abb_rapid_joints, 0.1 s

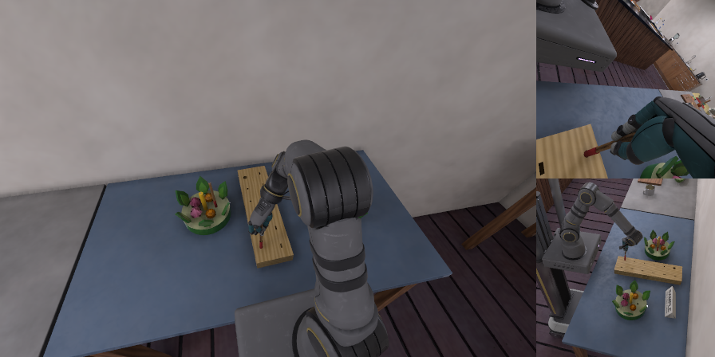R joints -16 22 -19 115 40 72 -145, 359 82 140, 0 0 -100, -50 87 0, 1, tips 12 30 105, 20 42 105, 5 44 105. Torso joints 594. Base. Camera 17 141 745, 66 -15 -74, -23 -97 0
MoveAbsJ [-16.4,21.6,-18.8,115.4,39.5,72.1,-144.6], vmax, fine, tool0;
g_MoveTo 0.8;
Set_thumb [12.1,29.7,104.5];
Set_index [19.6,42.1,105.5];
Set_middle [5.1,44.2,105.0];
Set_torso [593.6];
Set_base [0.0,0.0,0.0];

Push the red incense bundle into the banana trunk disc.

MoveAbsJ [-16.5,17.6,-19.5,114.1,37.4,75.9,-140.9], vmax, fine, tool0;
g_MoveTo 0.0;
Set_thumb [13.2,33.9,102.7];
Set_index [19.6,43.2,104.5];
Set_middle [5.1,43.1,104.1];
Set_base [0.2,0.0,0.0];
